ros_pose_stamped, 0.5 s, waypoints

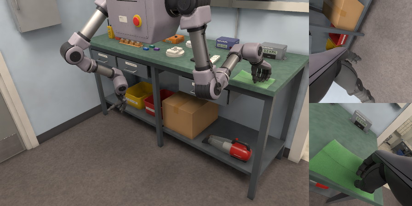R 459 -338 900, 2 0 -100, 99 -12 2, 12, tips 15 33 124, 22 60 125, 5 60 125, -12 61 122, -31 62 110. L -18 328 695, -50 46 -73, -85 -11 51, 96, tips 15 12 123, 26 -105 124, 5 -106 125, -16 -106 122, -40 -102 103. Base. Camera -727 -780 1486, 59 62 -51, 69 -72 -8
right_pose: {position: {x: 0.4588, y: -0.3375, z: 0.8997}, orientation: {x: 0.749, y: 0.662, z: 0.009, w: 0.008}}
right_gripper: {position: 0.0122}
right_thumb: {thumb_x: 0.0152, thumb_y: 0.0331, thumb_z: 0.1242}
right_index: {index_x: 0.0216, index_y: 0.0604, index_z: 0.1249}
right_middle: {middle_x: 0.0050, middle_y: 0.0604, middle_z: 0.1248}
right_ring: {ring_x: -0.0120, ring_y: 0.0614, ring_z: 0.1219}
right_little: {little_x: -0.0312, little_y: 0.0621, little_z: 0.1096}
left_pose: {position: {x: -0.0177, y: 0.3280, z: 0.6953}, orientation: {x: 0.649, y: -0.668, z: -0.364, w: 0.018}}
left_gripper: {position: 0.0960}
left_thumb: {thumb_x: 0.0150, thumb_y: 0.0120, thumb_z: 0.1231}
left_index: {index_x: 0.0259, index_y: -0.1054, index_z: 0.1244}
left_middle: {middle_x: 0.0050, middle_y: -0.1062, middle_z: 0.1253}
left_ring: {ring_x: -0.0161, ring_y: -0.1063, ring_z: 0.1217}
left_little: {little_x: -0.0397, little_y: -0.1020, little_z: 0.1032}
base: {forward: 0.0000, left: 0.0000, turn_left: 0.000}

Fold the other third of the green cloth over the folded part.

right_pose: {position: {x: 0.4588, y: -0.3378, z: 0.8919}, orientation: {x: 0.749, y: 0.662, z: 0.002, w: 0.003}}
right_gripper: {position: 0.0166}
right_thumb: {thumb_x: 0.0152, thumb_y: 0.0305, thumb_z: 0.1245}
right_index: {index_x: 0.0217, index_y: 0.0626, index_z: 0.1260}
right_middle: {middle_x: 0.0050, middle_y: 0.0625, middle_z: 0.1258}
right_ring: {ring_x: -0.0120, ring_y: 0.0634, ring_z: 0.1219}
right_little: {little_x: -0.0312, little_y: 0.0641, little_z: 0.1096}
left_pose: {position: {x: -0.0172, y: 0.3282, z: 0.6952}, orientation: {x: 0.649, y: -0.668, z: -0.364, w: 0.017}}
base: {forward: 0.0000, left: -0.0001, turn_left: 0.000}
